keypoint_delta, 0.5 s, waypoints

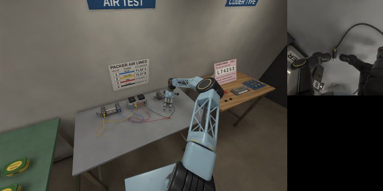R 265 889 912, -11 99 -1, -14 -3 -99, 23, tips 0 -24 158, 30 125 157, 0 22 160, -30 125 157. Base. Camera 915, 0 65 76, 100 0 0

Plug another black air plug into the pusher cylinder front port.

R499521499498500506494500498t500500500i500500500m500500500r500500500 B500500500
